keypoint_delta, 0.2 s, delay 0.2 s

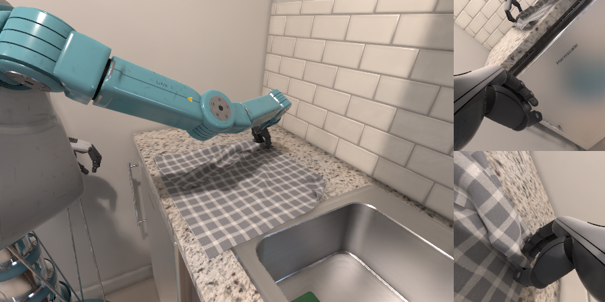R 158 390 840, 31 93 17, -48 0 88, 35, tips 15 22 124, 21 71 125, 4 72 125. L -454 463 721, 16 98 7, -90 18 -41, 10, tips 15 -34 124, 21 -59 125, 4 -60 125. Camera 1324, 2 46 89, 100 -5 0

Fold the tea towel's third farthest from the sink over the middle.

R502476501493502493496503494t500500500i500500500m500500500 L500500500496501498504500501t500500500i500500500m500500500
